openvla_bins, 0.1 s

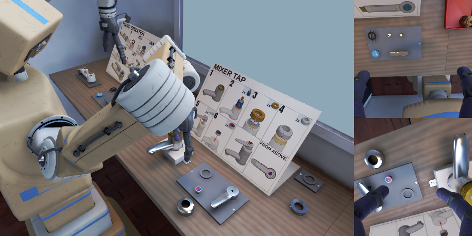R 14 85 742, 0 79 62, -33 -59 74, 71, tips 0 -44 146, 0 43 146. L -249 -252 982, -1 79 61, 64 48 -61, 126, tips 0 75 146, 0 -74 147. Base. Camera 677, 0 -79 -62

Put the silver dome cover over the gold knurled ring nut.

130 139 122 129 120 122 143 128 128 128 128 128 128 128 128 128 128 128 128 255 128 128 128 128 128 128 128 128 128
